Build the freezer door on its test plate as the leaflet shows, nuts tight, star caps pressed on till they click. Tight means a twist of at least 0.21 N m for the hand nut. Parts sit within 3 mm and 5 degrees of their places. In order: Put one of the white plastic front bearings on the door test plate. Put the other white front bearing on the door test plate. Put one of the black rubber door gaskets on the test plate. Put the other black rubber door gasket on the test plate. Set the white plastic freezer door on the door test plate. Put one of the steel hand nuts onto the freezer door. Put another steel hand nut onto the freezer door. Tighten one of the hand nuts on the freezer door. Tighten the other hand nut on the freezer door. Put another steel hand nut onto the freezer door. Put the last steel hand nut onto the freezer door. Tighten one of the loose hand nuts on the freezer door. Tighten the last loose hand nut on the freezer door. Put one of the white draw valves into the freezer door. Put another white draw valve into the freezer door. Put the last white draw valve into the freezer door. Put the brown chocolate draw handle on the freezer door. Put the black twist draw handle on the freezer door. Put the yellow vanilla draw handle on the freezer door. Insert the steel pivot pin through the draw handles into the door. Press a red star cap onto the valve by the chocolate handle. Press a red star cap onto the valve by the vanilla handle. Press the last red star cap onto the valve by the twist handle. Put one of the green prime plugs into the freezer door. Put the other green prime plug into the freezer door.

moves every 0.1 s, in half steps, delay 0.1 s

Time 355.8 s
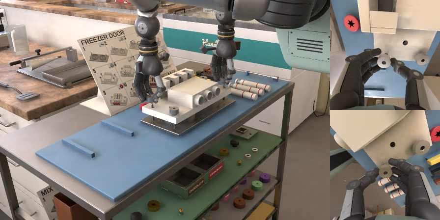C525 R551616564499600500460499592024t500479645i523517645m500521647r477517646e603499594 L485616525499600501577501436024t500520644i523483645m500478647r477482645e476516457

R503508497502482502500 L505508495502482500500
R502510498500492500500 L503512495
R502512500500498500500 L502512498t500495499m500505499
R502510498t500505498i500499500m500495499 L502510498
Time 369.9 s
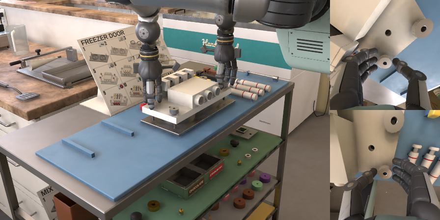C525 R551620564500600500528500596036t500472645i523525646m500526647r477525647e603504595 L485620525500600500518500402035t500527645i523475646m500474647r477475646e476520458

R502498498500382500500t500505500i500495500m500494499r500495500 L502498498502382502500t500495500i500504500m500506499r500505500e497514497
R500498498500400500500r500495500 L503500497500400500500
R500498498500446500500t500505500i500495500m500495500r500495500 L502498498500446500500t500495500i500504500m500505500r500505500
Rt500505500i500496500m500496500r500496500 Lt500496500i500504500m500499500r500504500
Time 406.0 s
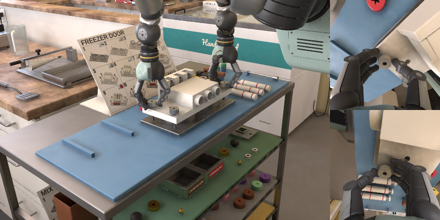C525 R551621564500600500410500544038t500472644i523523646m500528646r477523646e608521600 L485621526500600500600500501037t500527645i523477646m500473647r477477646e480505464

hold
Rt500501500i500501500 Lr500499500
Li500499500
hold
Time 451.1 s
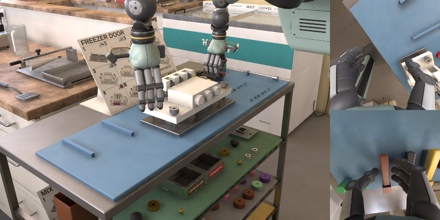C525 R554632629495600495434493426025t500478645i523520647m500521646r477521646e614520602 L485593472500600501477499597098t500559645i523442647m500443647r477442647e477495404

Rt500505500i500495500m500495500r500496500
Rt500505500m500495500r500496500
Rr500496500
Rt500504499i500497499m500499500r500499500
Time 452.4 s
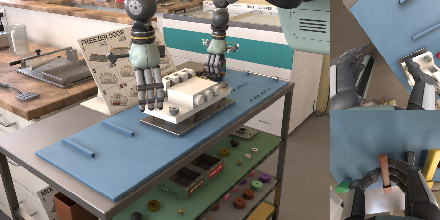C525 R554632629495600495434493426013t500484644i523514647m500515646r477516646e614520602 L485593472500600501477499597098t500559645i523442647m500443647r477442647e477495404

R503450497
R502422498
R501402496
R501386494e513438499
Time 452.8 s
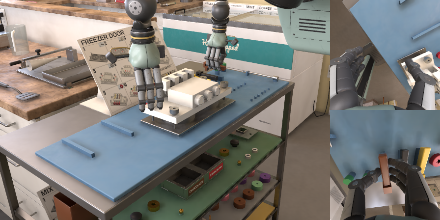C525 R554619629495600495434493426013t500484644i523514647m500515646r477516646e619512603 L485593472500600501477499597098t500559645i523442647m500443647r477442647e477495404

R501386486e507438495
R487402456e501452494
R473430422e495464493
R463464399
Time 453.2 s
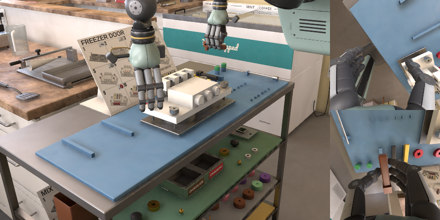C525 R551597622494600495434493426013t500484644i523514647m500515646r477516646e622500602 L485593472500600501477499597098t500559645i523442647m500443647r477442647e477495404

R458486388
R459498384
R461500384498498500500
R463498385e446500486
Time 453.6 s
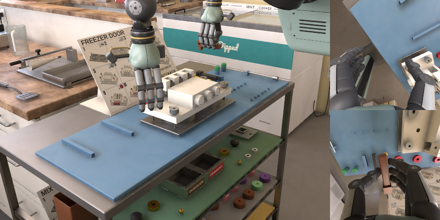C525 R542594598495600495434493425013t500484644i523514647m500515646r477516646e615500601 L484593472500600501477499597098t500559645i523442647m500443647r477442647e477495404

R461496382e439492480
R461496382
R462498387
R466498396
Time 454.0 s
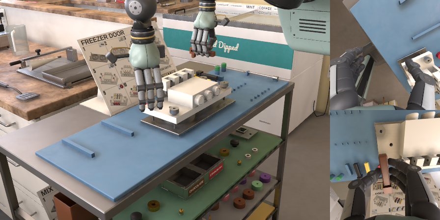C525 R533594572495600495434493425013t500484644i523514647m500515646r477516646e602499596 L485593472500600501477499597098t500559645i523442647m500443647r477442647e477495404

R473498412
R481506440
R491514465
R499516485
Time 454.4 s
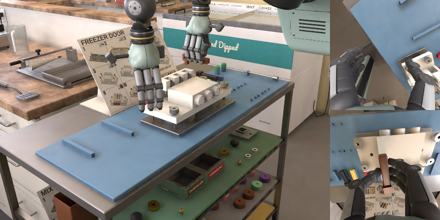C525 R527595556495600495434493425013t500484644i523514647m500515646r477516646e592501591 L484593472500600501477499597098t500559645i523442647m500443647r477442647e477495404

R502514498
hold
hold
R502498498
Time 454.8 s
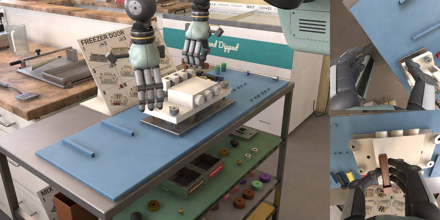C525 R526597555495600495434493425013t500484644i523514647m500515646r477516646e591502591 L485593472500600501477499597098t500559645i523442647m500443647r477442647e477495404

hold
hold
R502504498497504497500
R503510497495510497500
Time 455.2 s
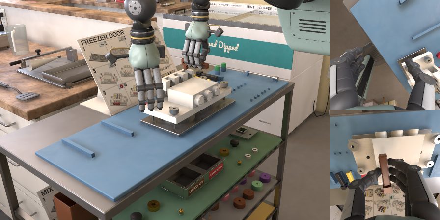C525 R526597554495600494434493425013t500484644i523514647m500515646r477516646e591503591 L484593472500600501477499597098t500559645i523442647m500443647r477442647e477495404

R505514497e496510499
R504516499498502500500e496508499
R502514500e496508499
R504510501e495506497
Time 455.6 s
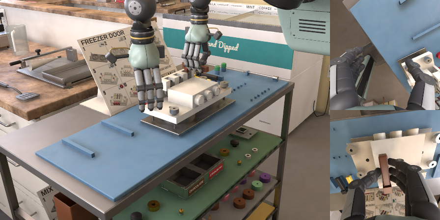C525 R526601554497600492431492428013t500484644i523514647m500515646r477516646e591505591 L484593472500600501477499597098t500559645i523442647m500443647r477442647e477495404

R504504501
hold
hold
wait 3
R504500501
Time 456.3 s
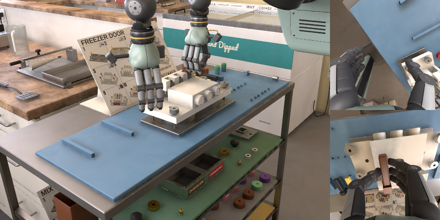C525 R526602554497600492431492428013t500484644i523514647m500515646r477516646e591505591 L484593472500600501477499597098t500559645i523442647m500443647r477442647e477495404

hold
hold
R504498501
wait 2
R504504499
R506510499502502500500
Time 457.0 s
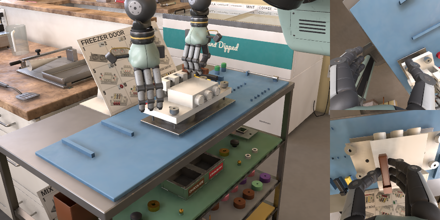C525 R526602554497600492431492428013t500484644i523514647m500515646r477516646e591505591 L484593472500600501477499597098t500559645i523442647m500443647r477442647e477495404

R504512501
R502508500500500500500
Ri500493498m500494498r500494499
hold
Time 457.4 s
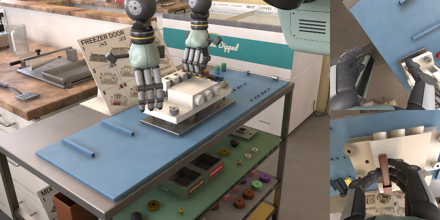C525 R527605554497600492430492429012t500485644i523513646m500514646r477515646e590506591 L484593472500600501477499597098t500559645i523442647m500443647r477442647e477495404

R504498499
hold
R502500498
R500508498503502503500
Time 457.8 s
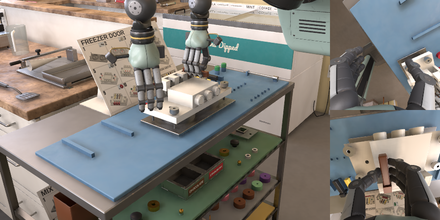C525 R527605554497600492430492429013t500484644i523513647m500515646r477516647e590507591 L484593472500600501477499597098t500559645i523442647m500443647r477442647e477495404

R501518496507506506500
R501518496505504505500t500510496i500493497m500494498r500494498
R502514498
R504508501i500494498
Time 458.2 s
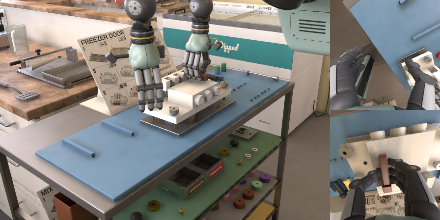C525 R526608554494600496429493430011t500485644i523512646m500513646r477514646e589509591 L484593472500600501477499597098t500559645i523442647m500443647r477442647e477495404

Rt500509497
hold
Rm500496499
hold
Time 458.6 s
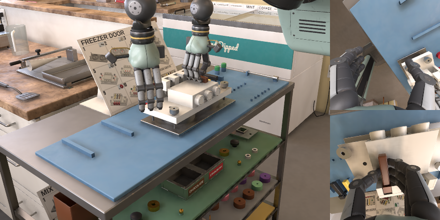C525 R526609554494600496429493430008t500486644i523511646m500512646r477513646e589509591 L484593472500600501477499597098t500559645i523442647m500443647r477442647e477495404

Rt500505498i500497499m500498499r500498499
Rt500502500i500499500m500499500r500499500
Rt500501500i500499500m500499500r500499500
Rt500499500i500501500m500501500r500501500
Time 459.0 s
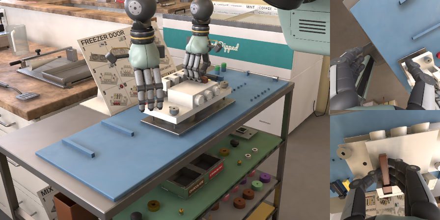C525 R526609554494600496429493430009t500486644i523512647m500513646r477514646e589509591 L484593472500600501477499597098t500559645i523442647m500443647r477442647e477495404

Rt500499499i500501499
Rt500498499i500502499m500502499r500502499
Rt500497500i500504500m500503500r500503500
Rt500496500i500504500m500504500r500504500
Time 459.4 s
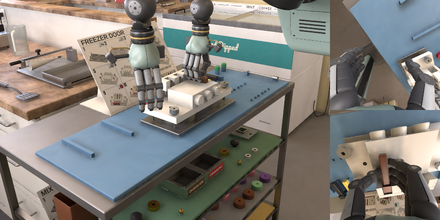C525 R526609554494600496429493430013t500484644i523514646m500515646r477516646e589509591 L484593472500600501477499597098t500559645i523442647m500443647r477442647e477495404

hold
Ri500503500r500501500
R502494500t500498500i500503500m500502500r500501500
R502476500
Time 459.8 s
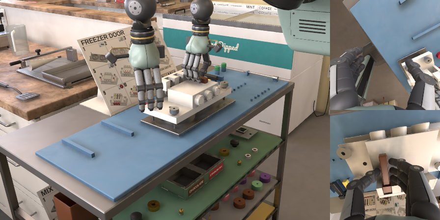C525 R526609554494600496429493430021t500480644i523518646m500518646r477519646e589509591 L484593472500600501477499597098t500559645i523442647m500443647r477442647e477495404

R503456505t500497501i500503501m500503501r500502501
R512454529t500496501i500503501m500503501r500503501
R519460560498498500500i500503500
R527480590m500502500r500502500e550480524
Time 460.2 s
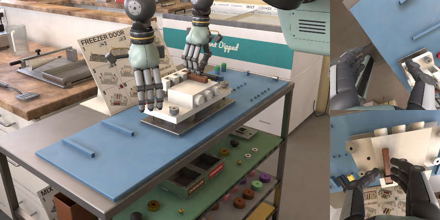C525 R528600560494600495429492430027t500477645i523521647m500521647r477521647e595504594 L484593472500600501477499597098t500559645i523442647m500443647r477442647e477495404

R533496610500498500500
R537500619500496500500
R537498619500496500500
R537496619500496500500
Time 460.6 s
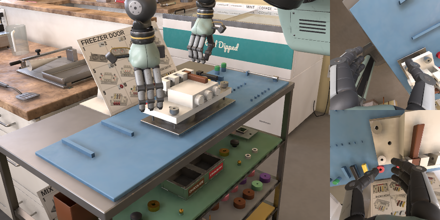C525 R535600586494600494431492428029t500476645i523522647m500522647r477522647e608503599 L485593472500600501477499597098t500559645i523442647m500443647r477442647e477495404

R535496619500496500500
R535504617e518496504
R535514608502496498500e510500502
R526536584
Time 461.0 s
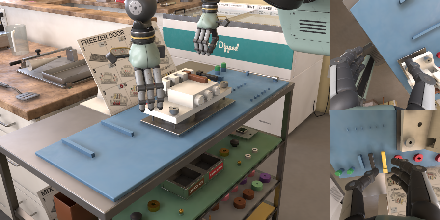C525 R542601611495600494433492426029t500476645i523522647m500522647r477522647e614502601 L485593472500600501477499597098t500559645i523442647m500443647r477442647e477495404

R517560553
R508574527
R504574509
R502560500
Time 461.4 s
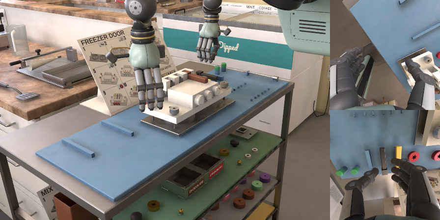C525 R544614619495600494433493426029t500476645i523522647m500522647r477522647e613509601 L485593472500600501477499597098t500559645i523442647m500443647r477442647e477495404

R502542498
R502524498
R503516497
R502506498
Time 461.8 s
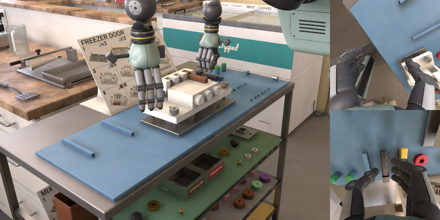C525 R544623619495600495433493426029t500476645i523522647m500522647r477522647e611515601 L485593472500600501477499597098t500559645i523442647m500443647r477442647e477495404

hold
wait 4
R501498496
hold
hold
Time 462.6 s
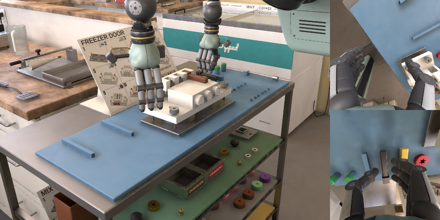C525 R544623619495600495433493426029t500476645i523522647m500522647r477522647e610515601 L485593472500600501477499597098t500559645i523442647m500443647r477442647e477495404

hold
R500514498500498500500
R499530496
R499532496500498500500
